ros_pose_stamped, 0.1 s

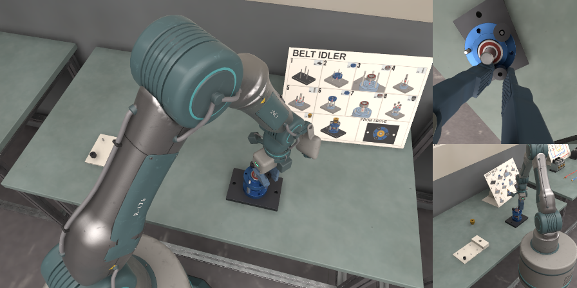R 439 -277 109, 1 -2 -100, 74 -67 3, 18. Base. Camera -23 -268 938, 53 18 -83, 27 -96 -3
pose: {position: {x: 0.4389, y: -0.2772, z: 0.1088}, orientation: {x: 0.915, y: 0.404, z: 0.002, w: 0.013}}
gripper: {position: 0.0185}
base: {forward: 0.0000, left: 0.0000, turn_left: 0.000}

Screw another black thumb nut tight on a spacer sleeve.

pose: {position: {x: 0.4400, y: -0.2770, z: 0.1119}, orientation: {x: 0.915, y: 0.403, z: 0.003, w: 0.013}}
gripper: {position: 0.0000}
